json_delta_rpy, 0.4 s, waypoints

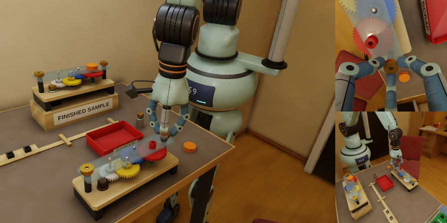R 455 132 105, 0 -1 -100, -87 -50 0, 23, tips 0 -20 147, 17 10 148, -16 9 147. Base. Camera 902 434 452, -73 -49 -48, -60 80 10

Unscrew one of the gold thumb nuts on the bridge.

{"arm": {"position": {"x": 0.1, "y": 0.0, "z": -0.6}, "rotation": {"roll": 0.2, "pitch": 0.3, "yaw": 31.6}, "grip": 0.04, "thumb": {"thumb_x": 0.0, "thumb_y": 12.0, "thumb_z": -4.2}, "index": {"index_x": -14.1, "index_y": -8.2, "index_z": -7.2}, "middle": {"middle_x": 11.3, "middle_y": -6.1, "middle_z": -6.7}}, "base": {"forward": -0.1, "left": 0.1, "turn_left": 0.0}}
